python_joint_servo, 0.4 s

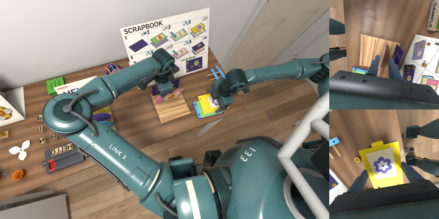R joints 91 25 -100 112 -96 80 -8, 382 -45 931, 4 1 -100, -99 -9 -4, 93. L joints 114 46 -118 109 -77 75 -22, 439 207 994, 0 0 -100, 98 19 0, 26. Torso joints 415. Base. Camera 125 271 1596, 35 -10 -93, -17 -98 4
right.servo_j([1.582, 0.433, -1.749, 1.954, -1.671, 1.395, -0.133])
right.gripper.move(0.093)
left.servo_j([1.991, 0.806, -2.063, 1.894, -1.348, 1.310, -0.389])
left.gripper.move(0.026)
torso.move(0.415)
base.move(0.000, 0.000, 0.000)

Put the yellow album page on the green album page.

right.servo_j([1.533, 0.415, -1.777, 1.907, -1.680, 1.378, -0.150])
right.gripper.move(0.080)
left.servo_j([1.986, 0.807, -2.065, 1.897, -1.354, 1.305, -0.385])
